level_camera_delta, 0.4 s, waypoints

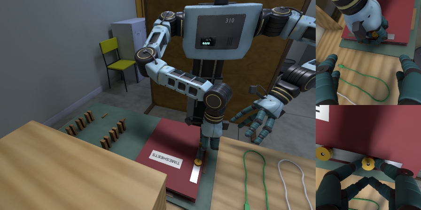R 169 466 385, 0 100 0, 16 0 99, 18, tips 19 -17 130, 19 17 131, -19 6 127, -19 -5 127. L 283 380 379, -64 73 -21, 12 37 92, 112, tips 18 66 131, 19 -66 131, -19 -67 131, -19 66 131. Base. Camera 519, -3 57 82, 100 5 0

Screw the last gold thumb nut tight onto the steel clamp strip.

R486500485499623500485t500513496i500480492m500494497r500506497 L500500500500500500500t500500500i500500500m500500500r500500500 B500500500
